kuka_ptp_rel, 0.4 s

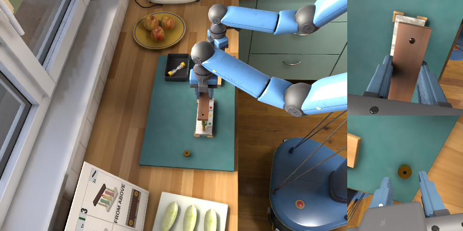R joints 0 30 65 0 -95 -40, 613 -213 67, 0 0 -100, 65 -76 0, 42. L joints -16 35 71 0 -105 115, 611 62 145, 0 0 -100, -99 -15 0, 37. Torso joints 843. Camera 457 696 1066, 23 -48 -85, -96 -26 -11

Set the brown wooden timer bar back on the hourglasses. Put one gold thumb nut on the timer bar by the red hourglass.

L: PTP_REL {A1 0.02, A2 -0.19, A3 -0.06, A4 0.00, A5 0.26, A6 -0.02}
L: GRIP(32.1)
